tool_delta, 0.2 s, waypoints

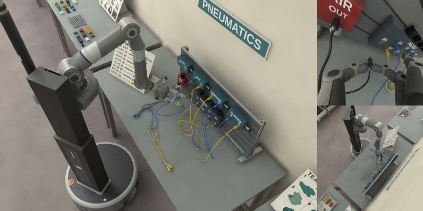R 91 1425 1263, 83 56 -4, 35 -57 -74, 5, tips 0 -16 159, 30 96 176, 0 13 162, -30 94 176. Base. Camera 1515, -2 76 64, 100 2 0

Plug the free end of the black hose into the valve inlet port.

R512523519490500489495t500523484m500465472r500501500 B500500500
